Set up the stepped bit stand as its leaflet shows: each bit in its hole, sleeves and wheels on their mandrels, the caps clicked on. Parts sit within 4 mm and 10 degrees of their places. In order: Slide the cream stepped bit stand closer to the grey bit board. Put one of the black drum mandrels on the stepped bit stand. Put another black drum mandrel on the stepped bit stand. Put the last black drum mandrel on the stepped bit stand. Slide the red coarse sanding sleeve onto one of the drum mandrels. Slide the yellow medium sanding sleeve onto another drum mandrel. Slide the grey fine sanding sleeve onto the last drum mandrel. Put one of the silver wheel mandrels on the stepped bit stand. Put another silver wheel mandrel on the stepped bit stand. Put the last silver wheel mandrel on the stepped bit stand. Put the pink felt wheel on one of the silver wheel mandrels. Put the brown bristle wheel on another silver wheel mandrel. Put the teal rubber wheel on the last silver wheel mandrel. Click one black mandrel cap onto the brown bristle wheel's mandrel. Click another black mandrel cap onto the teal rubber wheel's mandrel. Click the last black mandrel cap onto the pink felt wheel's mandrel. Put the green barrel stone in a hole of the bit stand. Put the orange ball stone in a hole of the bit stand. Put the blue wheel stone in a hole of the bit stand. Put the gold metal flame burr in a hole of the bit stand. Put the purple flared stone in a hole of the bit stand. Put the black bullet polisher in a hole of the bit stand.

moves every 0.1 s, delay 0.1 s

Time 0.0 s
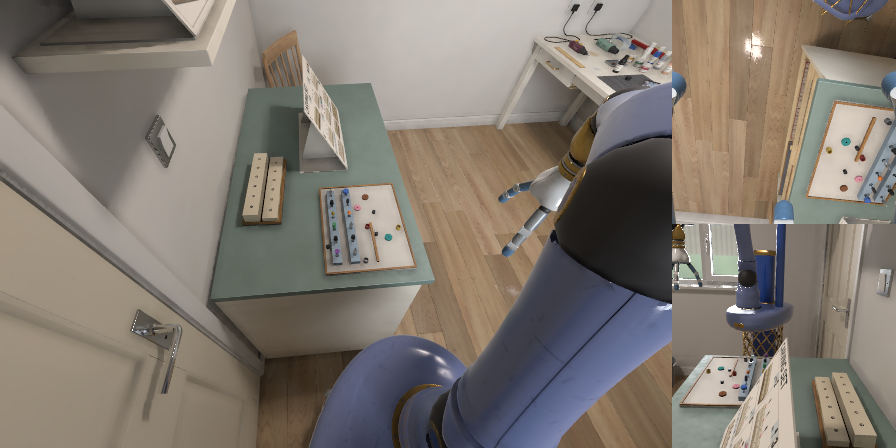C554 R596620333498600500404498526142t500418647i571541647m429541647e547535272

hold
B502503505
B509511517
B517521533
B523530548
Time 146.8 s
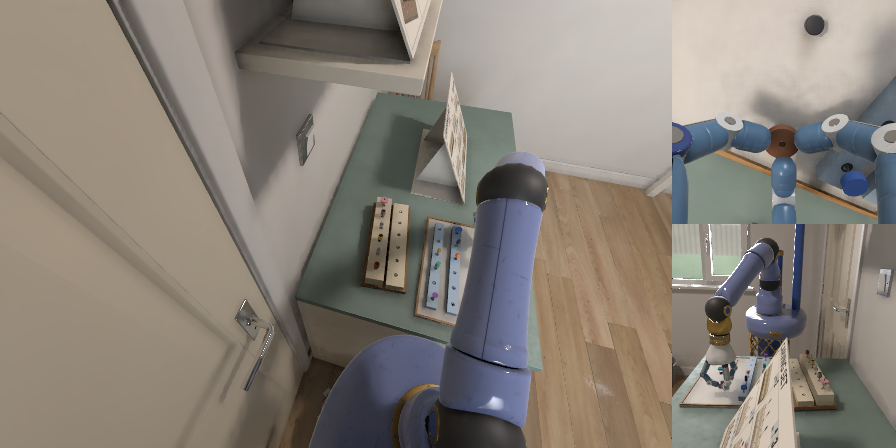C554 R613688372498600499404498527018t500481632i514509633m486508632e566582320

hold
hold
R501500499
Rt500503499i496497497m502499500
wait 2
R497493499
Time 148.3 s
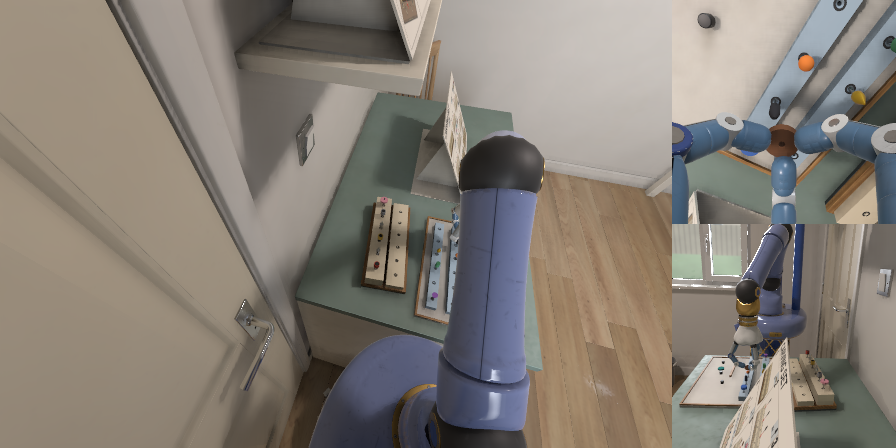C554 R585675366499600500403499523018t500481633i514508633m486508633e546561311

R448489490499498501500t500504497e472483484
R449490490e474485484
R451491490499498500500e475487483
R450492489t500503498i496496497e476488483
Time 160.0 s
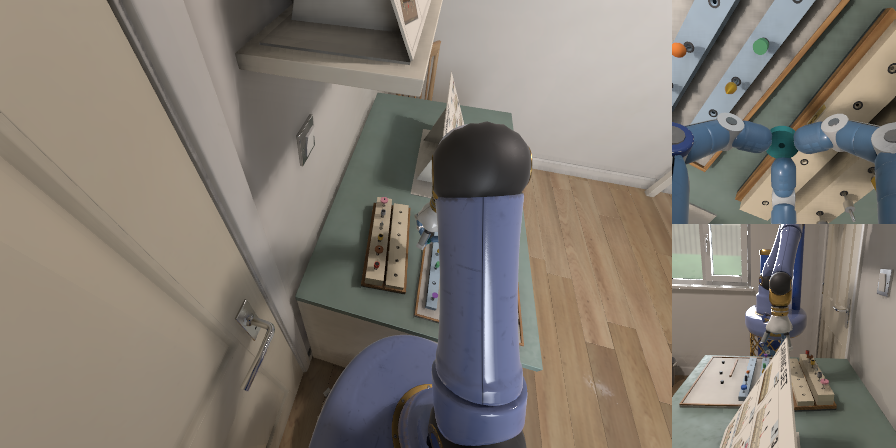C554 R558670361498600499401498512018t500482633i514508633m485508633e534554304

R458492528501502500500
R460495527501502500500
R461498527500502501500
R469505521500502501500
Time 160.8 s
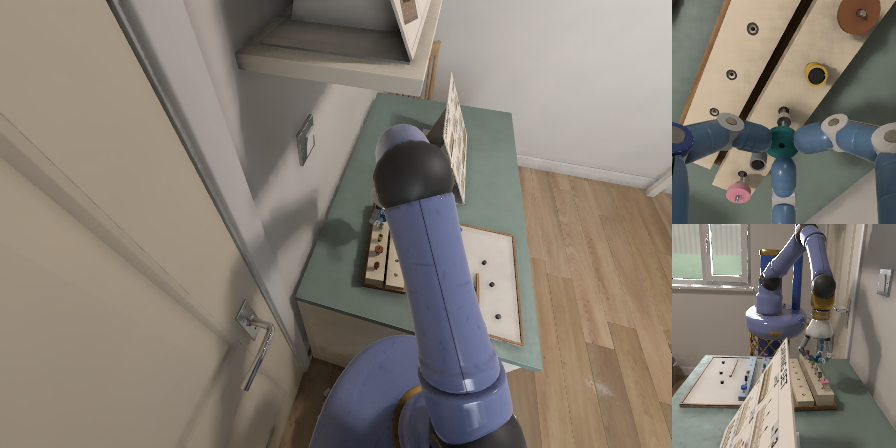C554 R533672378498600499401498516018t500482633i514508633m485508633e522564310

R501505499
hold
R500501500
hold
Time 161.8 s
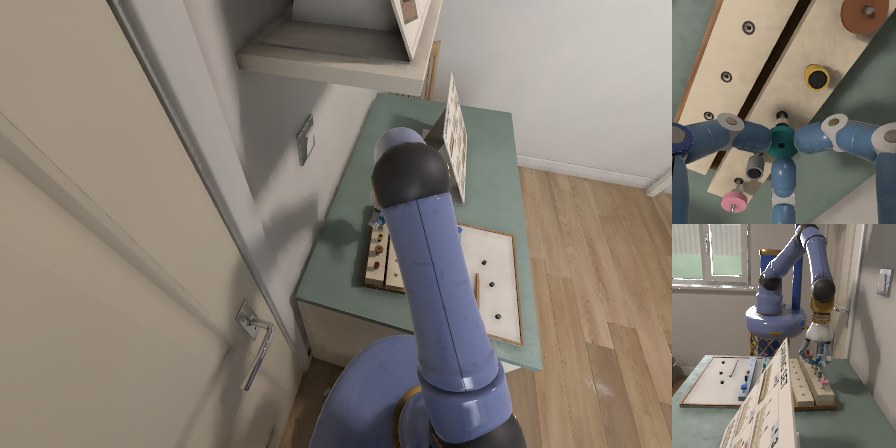C554 R533674378498600499401498516018t500482633i514508633m485508633e522565311

R500502500
R500502500
R500503500
R501504500
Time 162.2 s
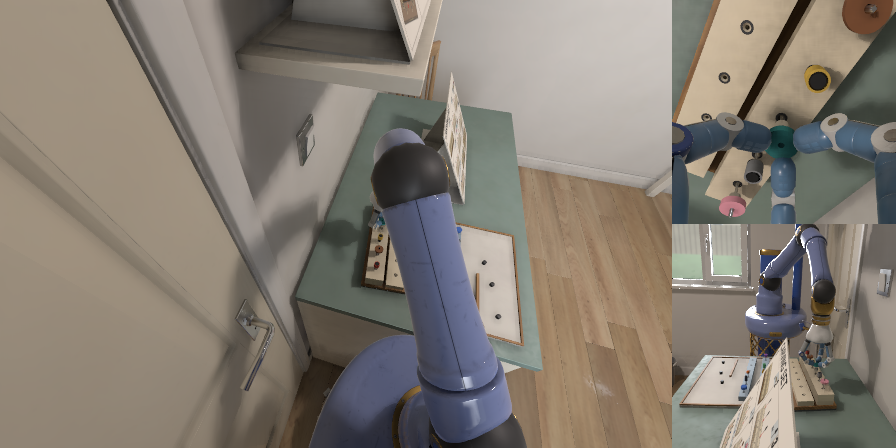C554 R533675378498600499401498516018t500481633i514508632m485508633e522566311

R501504500
R500503500
R500503500
R500504500
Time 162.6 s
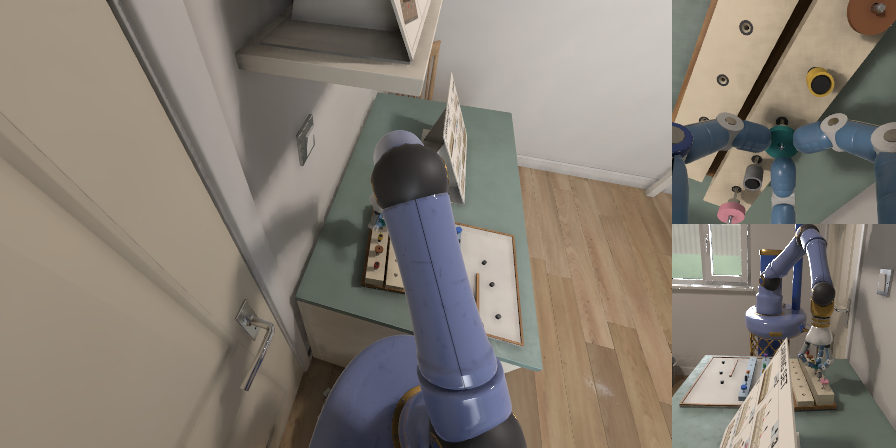C554 R533677378498600499401498516018t500481633i514508632m485508633e522567312

hold
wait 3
R500500500
hold
hold
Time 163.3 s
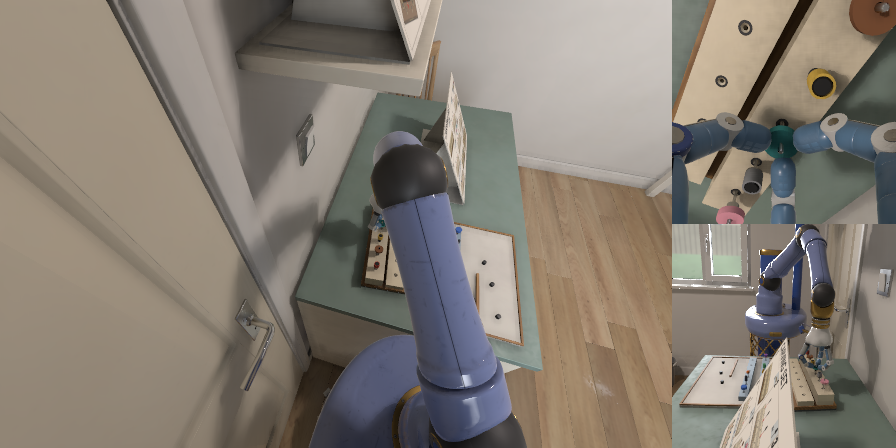C554 R533678378498600499401498516018t500481633i514508632m485508632e522567312

hold
Rt500502499i498499499m502498499
Rt500500499i499500500m501500500
Rt500499500i501500500m499501500
Rt500498500i502501500m498501500
Rt500497500i503501500m497502500
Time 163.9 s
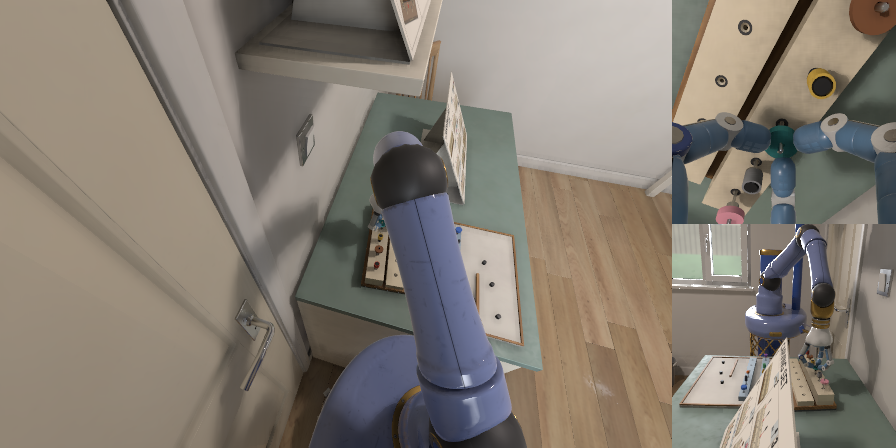C554 R533678378498600499401498516019t500481632i515508632m485508633e522567312

Rt500496500i504502500m496502500
Rt500495500i506504500m495503500
Rt500497500m496503500
Rm497502500
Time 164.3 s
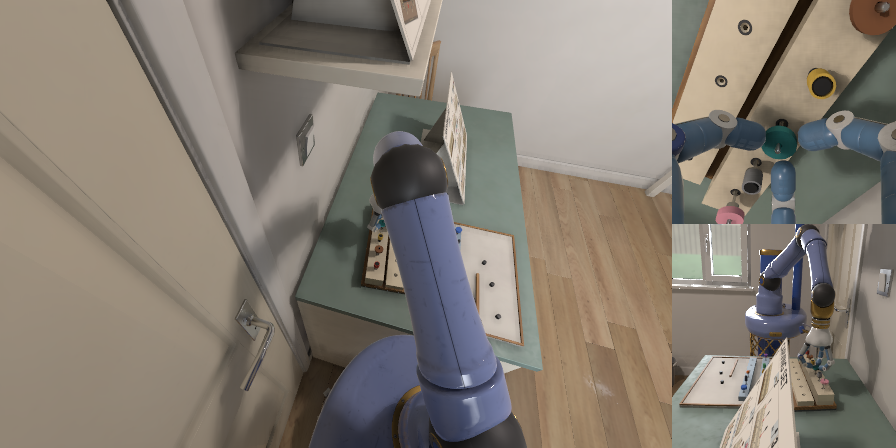C554 R533678378498600499401498516030t500476632i520511632m480511633e522567312

hold
R501495499
R502487497500501500500
R510484491
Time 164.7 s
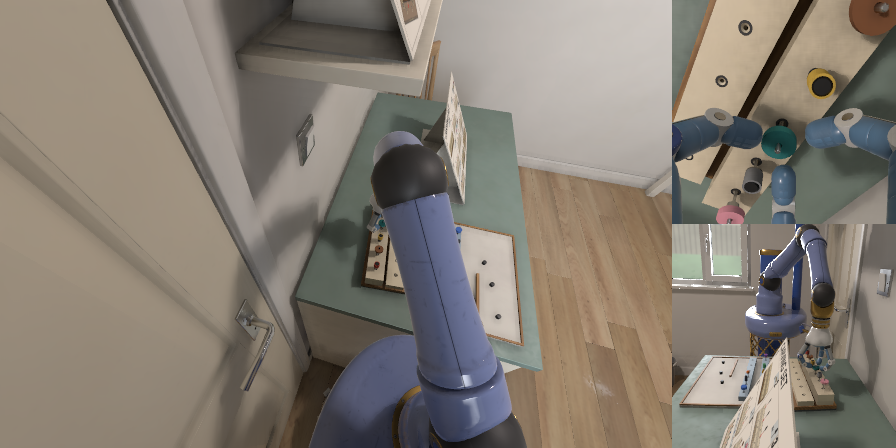C554 R533676378498600499401498517034t500475632i522512633m478512633e523565311

R521486481
R531491473500501500500t500502500i498499500m502499500
R537497467t500504499i497498498m503498498
R540501465499502500500t500503500i498499500m502499500
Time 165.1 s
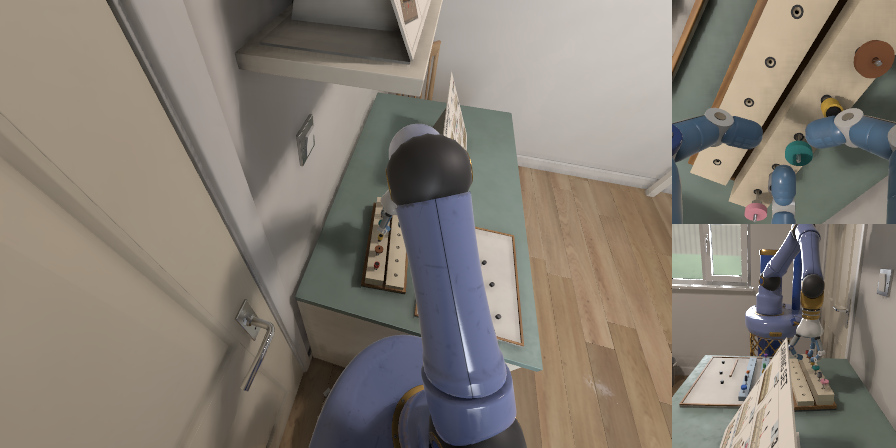C554 R544671369498600500402498518032t500476632i521512632m479512633e529556305

R541504465t500501500i499500500m501500500e517487490
R541505464499501499500t500501499i497499499m503498499e517489491
R541506464500502499500t500499500i500500501m501500500e520490492
R540506465500502500500t500501500i497498499m503499499e522492493
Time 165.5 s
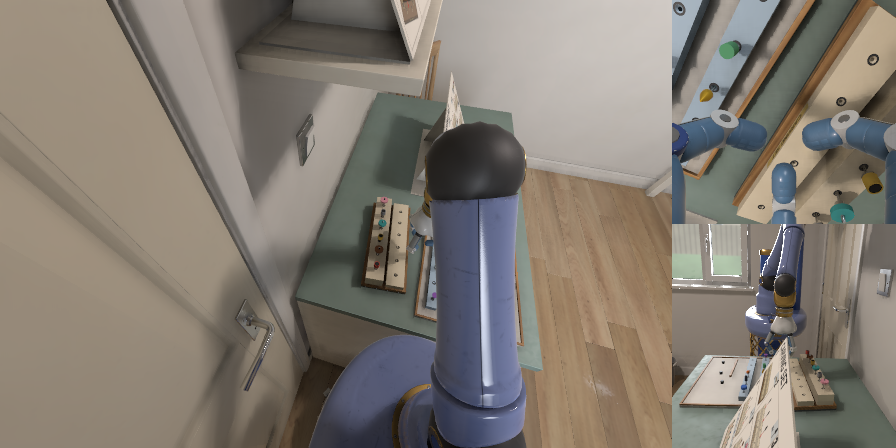C554 R562673353498600500402498520026t500479631i519511632m482510632e538551301

R540507464t500501501i499500501m500500501e523494494
R540507465499501500500t500501500i498499499m501499500
R540507465499502500500t500500501i500500501m499500501
R540507466499502499500
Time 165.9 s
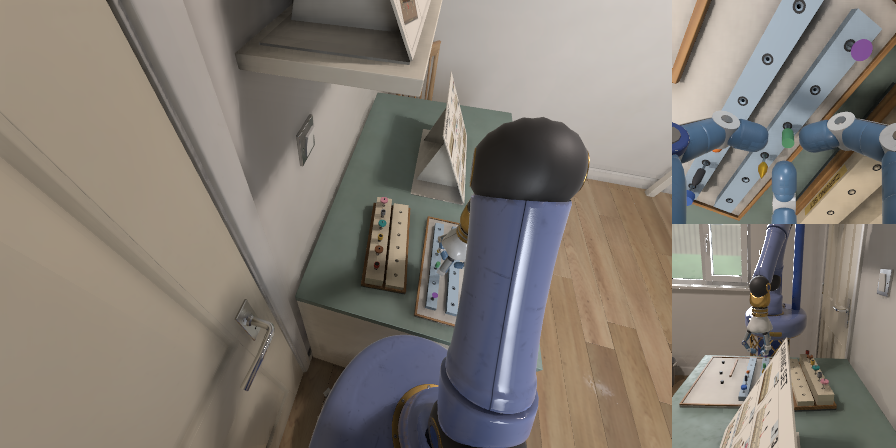C554 R580677337497600500403497522024t500479632i517510632m483510632e550548298

R540507465500502499500
R540509465
R539512465500501500500
R534516469499502500500e528509500
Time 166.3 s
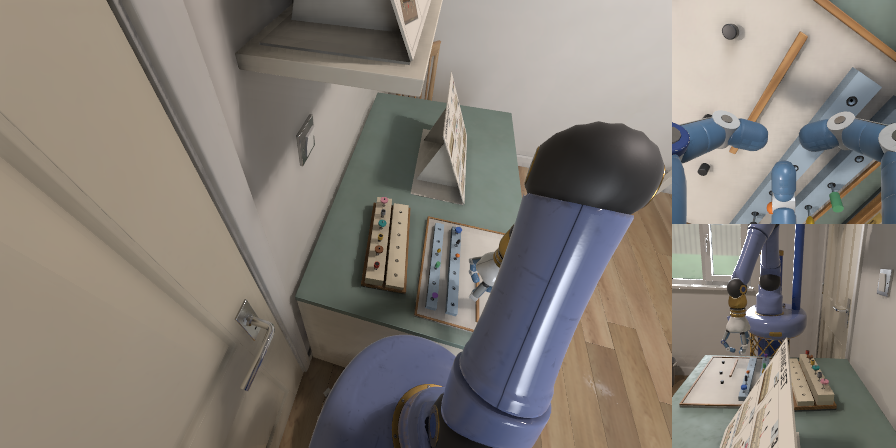C554 R598681321498600500403498525025t500479633i518510633m482510632e564549295

R527519476
R519518483
R510515491
R503510497
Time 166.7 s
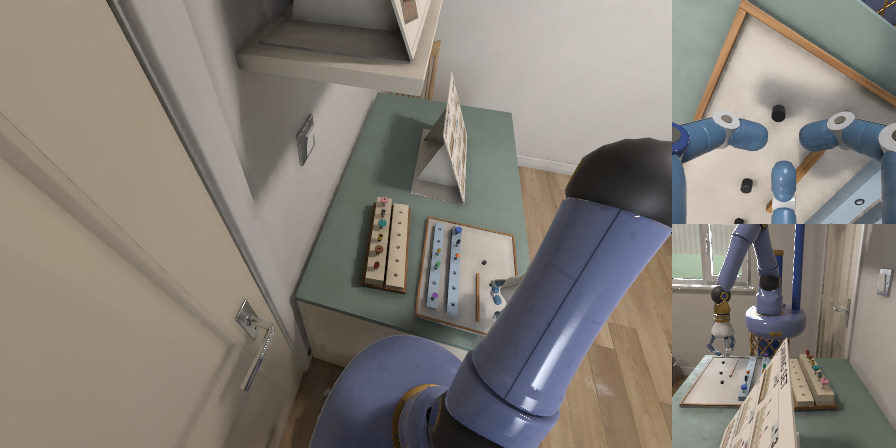C554 R608688312497600499404497526025t500479633i518510633m482510632e574554296

hold
hold
R499500500
hold
